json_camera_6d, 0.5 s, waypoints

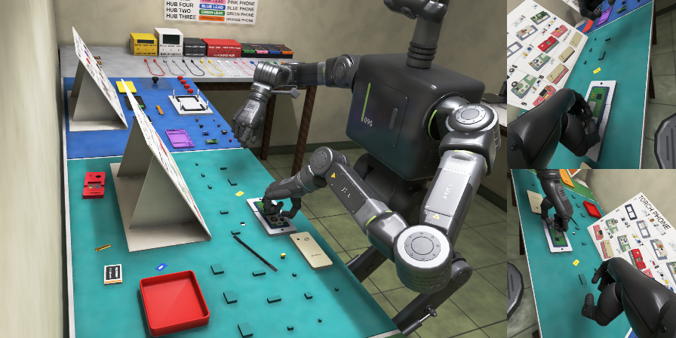R -15 -68 1263, -12 87 47, -45 37 -81, 11, tips 17 28 107, 17 66 108, 6 43 74, -10 40 66, -21 39 59. L 65 124 1102, -11 88 47, 90 28 -32, 3, tips 18 -34 106, 18 -60 108, 6 -44 74, -10 -40 65, -21 -39 59. Base. Camera 634, 12 -88 -47
{"right": {"position": [-0.015, -0.068, 1.263], "rotation": [0.883, 0.310, -0.352, -0.453, 0.373, -0.810], "gripper": 0.011, "thumb": [0.017, 0.028, 0.107], "index": [0.017, 0.066, 0.108], "middle": [0.006, 0.043, 0.074], "ring": [-0.010, 0.040, 0.066], "little": [-0.021, 0.039, 0.059]}, "left": {"position": [0.065, 0.124, 1.102], "rotation": [0.411, -0.387, 0.825, 0.905, 0.285, -0.317], "gripper": 0.003, "thumb": [0.018, -0.034, 0.106], "index": [0.018, -0.060, 0.108], "middle": [0.006, -0.044, 0.074], "ring": [-0.010, -0.040, 0.065], "little": [-0.021, -0.039, 0.059]}, "base": [0.000, 0.000, 0.000]}

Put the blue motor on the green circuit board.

{"right": {"position": [-0.015, -0.068, 1.263], "rotation": [0.883, 0.311, -0.351, -0.453, 0.373, -0.810], "gripper": 0.011, "thumb": [0.017, 0.028, 0.107], "index": [0.017, 0.066, 0.108], "middle": [0.006, 0.043, 0.074], "ring": [-0.010, 0.040, 0.065], "little": [-0.021, 0.039, 0.059]}, "left": {"position": [0.068, 0.123, 1.100], "rotation": [0.411, -0.387, 0.825, 0.905, 0.285, -0.317], "gripper": 0.003, "thumb": [0.018, -0.034, 0.106], "index": [0.018, -0.060, 0.108], "middle": [0.006, -0.044, 0.074], "ring": [-0.010, -0.040, 0.066], "little": [-0.021, -0.039, 0.059]}, "base": [0.000, 0.000, 0.000]}
